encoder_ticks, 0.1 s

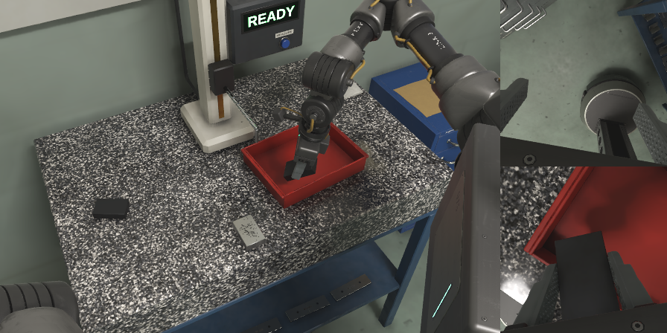R joints 112 52 -120 133 -72 -10 -20, 435 -340 98, 20 -4 -98, 13 -99 6, 50. L joints 132 34 -135 84 -75 35 131, 565 386 267, 0 0 -100, 0 -100 0, 110. Torso joints 763. Camera 273 468 940, 23 -65 -72, -95 -32 -1
3323,2639,687,3565,1231,1931,1822,50,3550,2438,508,3008,1194,2449,3539,110,763

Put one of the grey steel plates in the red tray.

3340,2763,670,3597,1253,1859,1711,40,3551,2440,508,3012,1194,2447,3541,110,763
